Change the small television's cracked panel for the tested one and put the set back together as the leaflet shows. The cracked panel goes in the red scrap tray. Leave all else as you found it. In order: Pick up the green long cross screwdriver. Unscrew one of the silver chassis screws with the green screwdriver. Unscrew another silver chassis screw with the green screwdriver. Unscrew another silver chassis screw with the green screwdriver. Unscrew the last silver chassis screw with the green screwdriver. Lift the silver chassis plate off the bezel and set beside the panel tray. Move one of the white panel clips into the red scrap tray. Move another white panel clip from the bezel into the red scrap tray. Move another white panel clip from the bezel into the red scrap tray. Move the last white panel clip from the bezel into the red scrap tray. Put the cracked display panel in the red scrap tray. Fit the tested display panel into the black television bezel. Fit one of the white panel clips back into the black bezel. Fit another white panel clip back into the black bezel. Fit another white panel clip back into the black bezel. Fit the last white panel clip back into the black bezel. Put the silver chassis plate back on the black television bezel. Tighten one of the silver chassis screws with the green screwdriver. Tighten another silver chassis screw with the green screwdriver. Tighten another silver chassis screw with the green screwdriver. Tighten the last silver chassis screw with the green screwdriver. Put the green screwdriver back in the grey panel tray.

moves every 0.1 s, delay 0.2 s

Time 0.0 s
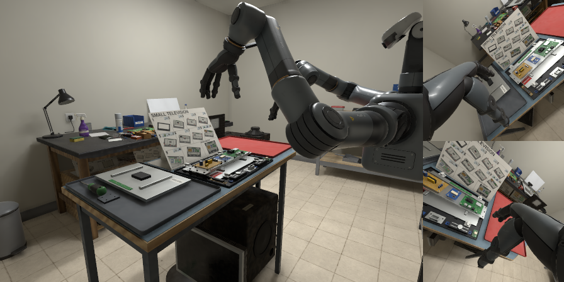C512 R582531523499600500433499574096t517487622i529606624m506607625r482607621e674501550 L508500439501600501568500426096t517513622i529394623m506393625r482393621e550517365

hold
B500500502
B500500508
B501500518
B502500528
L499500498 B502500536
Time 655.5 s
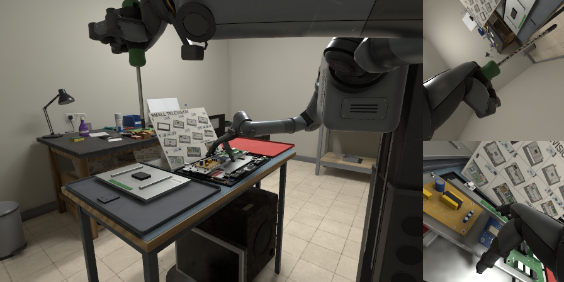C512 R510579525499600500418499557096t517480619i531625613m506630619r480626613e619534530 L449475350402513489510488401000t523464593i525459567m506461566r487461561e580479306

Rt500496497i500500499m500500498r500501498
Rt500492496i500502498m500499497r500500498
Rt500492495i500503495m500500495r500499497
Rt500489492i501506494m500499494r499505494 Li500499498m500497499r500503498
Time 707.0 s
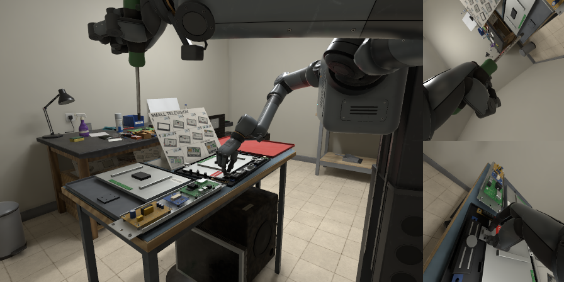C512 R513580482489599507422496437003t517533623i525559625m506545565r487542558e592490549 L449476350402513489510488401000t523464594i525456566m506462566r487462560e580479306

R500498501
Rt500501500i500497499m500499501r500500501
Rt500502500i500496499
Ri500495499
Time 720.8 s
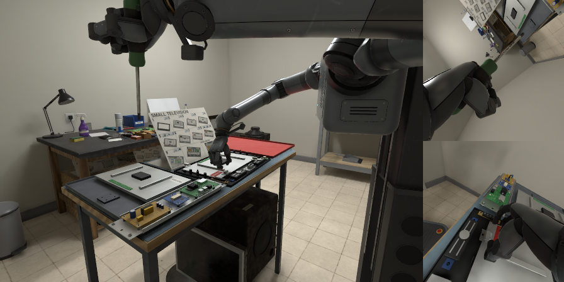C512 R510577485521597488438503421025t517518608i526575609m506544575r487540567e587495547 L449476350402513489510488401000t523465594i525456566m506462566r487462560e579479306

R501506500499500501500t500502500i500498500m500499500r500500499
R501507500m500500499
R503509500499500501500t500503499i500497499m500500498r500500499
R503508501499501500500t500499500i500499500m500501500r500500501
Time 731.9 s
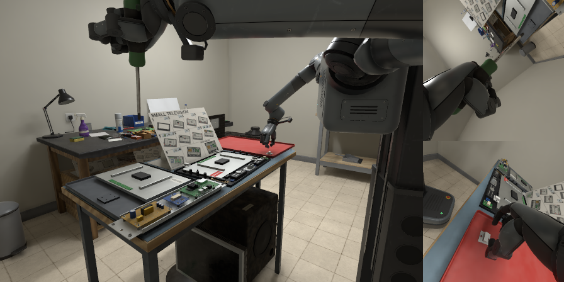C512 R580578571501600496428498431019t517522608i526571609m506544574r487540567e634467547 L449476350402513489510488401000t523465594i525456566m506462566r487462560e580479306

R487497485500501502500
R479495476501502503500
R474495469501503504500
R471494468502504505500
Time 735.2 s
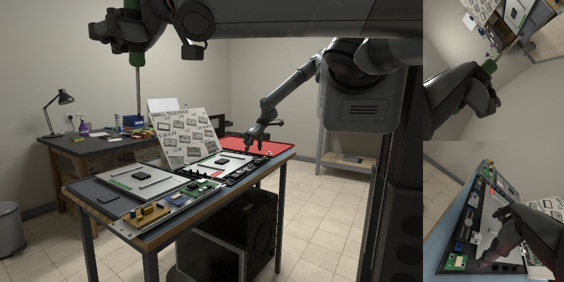C512 R550572538485599502421489440071t517487622i529605624m506544574r487540567e635463546 L449475350402513489510488401000t523465594i525456566m506462566r487462560e580479306

R501504501t500513500i499487500
R501504500t500510500i499488500
R501504499t500511500i499488500
R501504499t500514500i499488500
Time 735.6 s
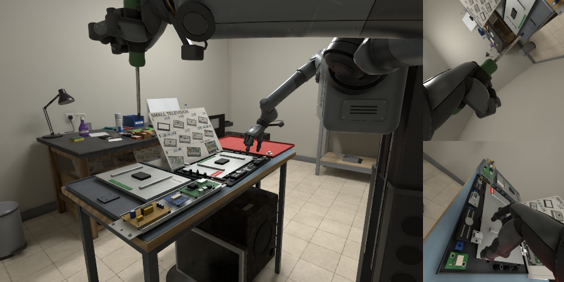C512 R550573539485599502421489440047t517503624i528590625m506544574r487540567e634463547 L449475350402513489510488401000t523465594i525456566m506462566r487462560e580479306

R501504500i499488500
R501503500t500508500i499488500
R501503500t500506500i499488500
R500503500t500507500i500495500
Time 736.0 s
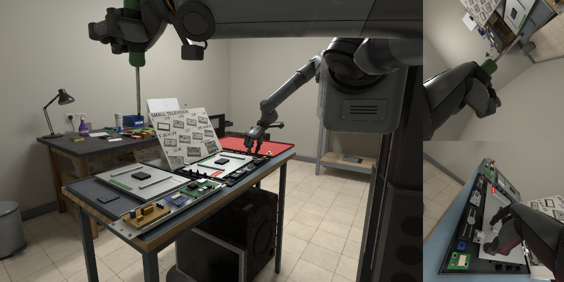C512 R550575538485599502421489440026t517517624i526576625m506544574r487540567e634465547 L449475350402513489510488401000t523465594i525456566m506462566r487462560e580479306

R500503500t500509500i500495500
R500503500t500503499i500496499r500500499
R500502500t500501500i500498500r500501500
R500501500t500500499r500500501
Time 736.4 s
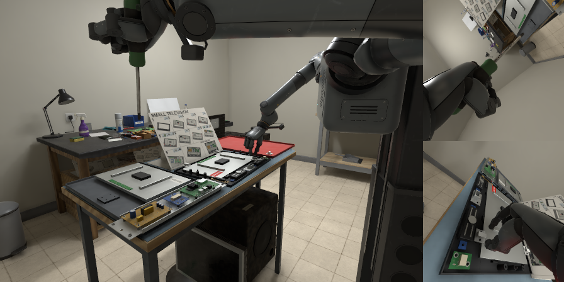C512 R551576538485599502421489440014t517525624i525566625m506544574r487540567e634466547 L449475350402513489510488401000t523465594i525456566m506462566r487462560e580479306

R500501500t500505499i500497499m500500499r500500499
Rt500502500i500499500m500500501r500499500
Rt500501500i500498500
Rt500503499i499496499m500500498r500500498
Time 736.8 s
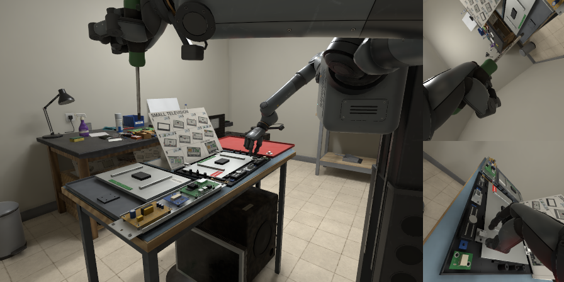C512 R550577538485599502421489440010t517527623i525563625m506544574r487540567e634466548 L449475350402513489510488401000t523465594i525456566m506462566r487462560e580479306

Rt500500501i500501500m500499500r500501500
R501500500t500504499i500497499m500500499r500501499
R501502499t500498501i500502501m500500501r500500502
R502504498t500499500i500502501
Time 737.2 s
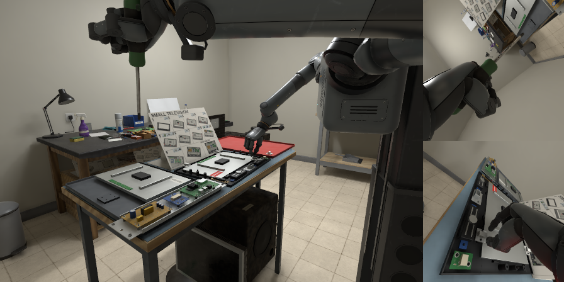C512 R550577538485599502421489440006t517530623i525560624m506543574r487540565e634466548 L449475350402513489510488401000t523465594i525456566m506462566r487462560e580479306

R501505498t500498501m500500501
R500505499
R500505499
R500504499
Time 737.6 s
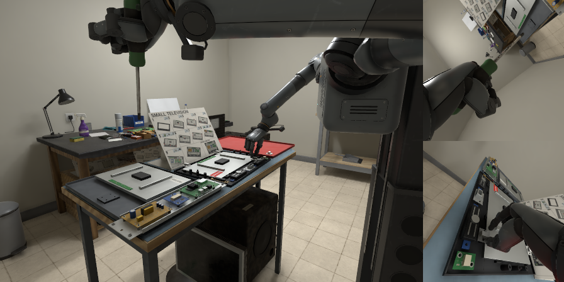C512 R551579538485599502421489440007t517529624i525562625m506544575r487540567e634467548 L449475350402513489510488401000t523465594i525456566m506462566r487462560e580479306

R500503500
R500503500
hold
hold
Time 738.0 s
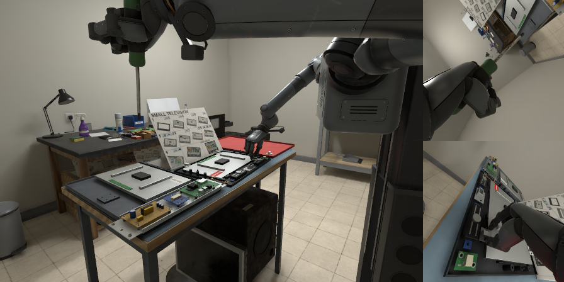C512 R551580537485599502421489440007t517529624i525563625m506544575r487540567e633469548 L449475350402513489510488401000t523465594i525456566m506462566r487462560e580479306

hold
Rt500504500i500497500
Rt500506500i499494500
hold
Rt500501500i499494500
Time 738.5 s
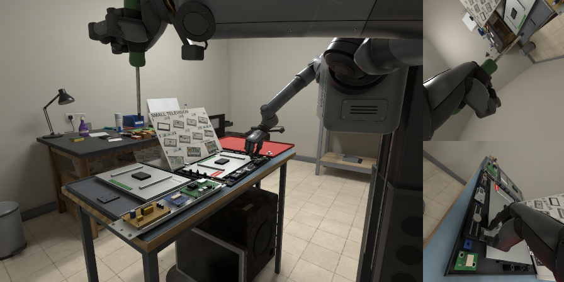C512 R551580537485599502421489440006t517530624i525561625m506544575r487540567e633469548 L449475350402513489510488401000t523465594i525456566m506462566r487462560e580479306

Rt501503499i500497499
Rt501509498i499492497m500500499r500500498
Rm500500497r500500497
hold
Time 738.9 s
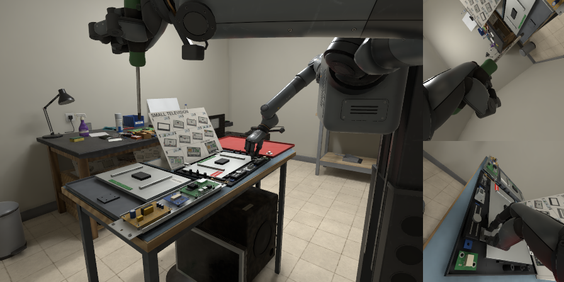C512 R551580537485599502421489440003t516531624i524557626m506544575r487540567e633469548 L449475350402513489510488401000t523465594i525456566m506462566r487462560e580479306

Rm500500497r500500498
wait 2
Rt501508498i499494498
Rt501505498i500499499m500500501r500500501
Rt501501499i500503500m500500503r500500502
Rt501499499i501505500m500500504r500500503
hold
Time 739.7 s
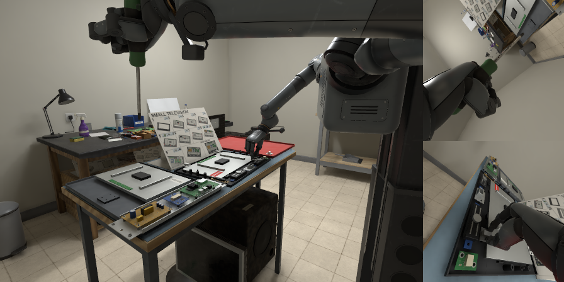C512 R551580537485599502421489440003t516531624i524557625m506544571r487540564e633469548 L449475350402513489510488401000t523465594i525456566m506462566r487462560e580479306

hold
R500502500501500499500
R500502501503500497500
R498501500504500497500
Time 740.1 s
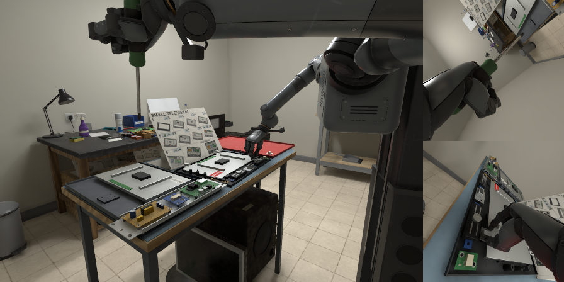C512 R551581537485599502421489440006t517530623i525562625m506544575r487540567e633469548 L449475350402513489510488401000t523465594i525456566m506462566r487462560e580479306

hold
hold
hold
Rt500504501i500495500
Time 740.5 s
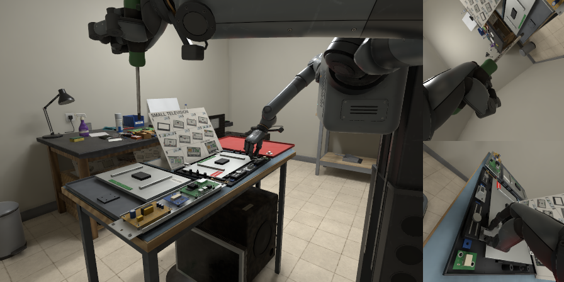C512 R551581538488599506421494440006t517530623i525562625m506544575r487540567e633468548 L449475350402513489510488401000t523465594i525456566m506462566r487462560e580479306

hold
Rt499500500i499494500
Rt500502499
Rt500512497i499489496m500500499r500500499
Rt502522493i499480491m500500497r500500497
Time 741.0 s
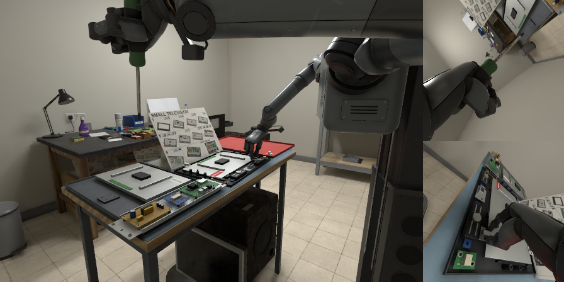C512 R551580538488599506420494440004t517531624i525559626m506544575r487540567e633468548 L449475350402513489510488401000t523464594i525456566m506462566r487462560e580479306

Rt503529489i498474486
R500501501m500500497r500500497
R500500501m500500497r500500497
Rm500500497r500500497
Rm500500497r500500497
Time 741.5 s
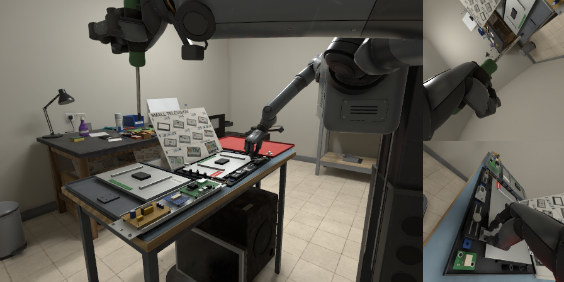C512 R551581537488599506420494440003t517532624i525559626m506544572r487540563e633468548 L449475350402513489510488401000t523465594i525456566m506462566r487462560e580479306

hold
Rm500500497r500501497
hold
hold
R500499501m500500497r500501498
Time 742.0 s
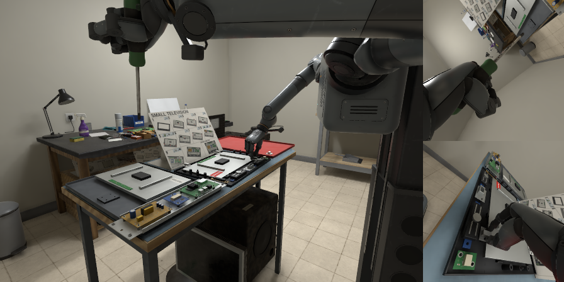C512 R551581537488599506420494440003t517532624i525559626m506544567r487541559e633468548 L449475350402513489510488401000t523465594i525456566m506462566r487462560e580479306

R500498501
hold
Ri498478488m500501499r500501499
hold
hold
